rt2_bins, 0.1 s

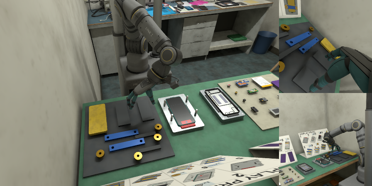R 479 -72 878, 2 -3 -100, 0 -100 3, 81, tips 12 -8 104, 18 86 105, 3 86 105. Base. Camera 921 -167 1337, -74 14 -66, 22 97 -4

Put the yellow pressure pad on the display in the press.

0 126 110 128 128 128 128 0 128 128 128 128 128 128 128 128 128 128 128 128
